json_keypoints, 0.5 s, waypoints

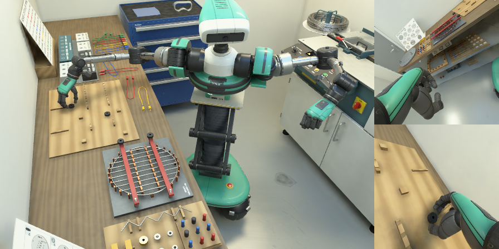R 281 -739 36, 1 0 -100, 89 -45 1, 40, tips 15 20 124, 23 74 126, 7 74 126, -10 40 66, -21 39 60. L 371 421 163, 1 0 -100, -68 73 -1, 5, tips 18 -32 106, 18 -61 108, 6 -44 74, -10 -41 66, -22 -39 59. Base. Camera 1446 130 965, -76 -16 -63, -22 98 1
{"right": {"points": [279.6, -739.5, 155.9, 254.4, -725.8, 35.6, 307.5, -752.9, 36.2], "thumb": [14.5, 19.5, 124.5], "index": [23.3, 74.3, 125.8], "middle": [6.7, 73.9, 125.8], "ring": [-9.7, 40.3, 66.3], "little": [-21.4, 38.7, 59.9]}, "left": {"points": [369.7, 421.1, 283.4, 362.1, 429.8, 163.3, 379.1, 411.4, 163.5], "thumb": [17.8, -32.4, 106.0], "index": [18.2, -61.4, 108.3], "middle": [6.4, -43.6, 74.0], "ring": [-9.5, -40.5, 65.6], "little": [-21.5, -39.4, 59.2]}, "base": [0.0, 0.0, 0.000]}

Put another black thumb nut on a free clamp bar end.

{"right": {"points": [280.1, -739.1, 143.0, 255.2, -725.7, 22.6, 308.3, -752.7, 23.3], "thumb": [14.6, 19.3, 124.5], "index": [23.3, 74.4, 125.8], "middle": [6.8, 74.0, 125.8], "ring": [-9.8, 40.4, 65.9], "little": [-21.3, 38.7, 60.0]}, "left": {"points": [369.6, 421.2, 283.4, 361.8, 430.1, 163.3, 379.2, 411.4, 163.5], "thumb": [17.9, -31.7, 106.5], "index": [18.2, -60.6, 108.3], "middle": [6.4, -43.5, 74.1], "ring": [-9.6, -40.2, 65.3], "little": [-21.1, -39.7, 58.4]}}
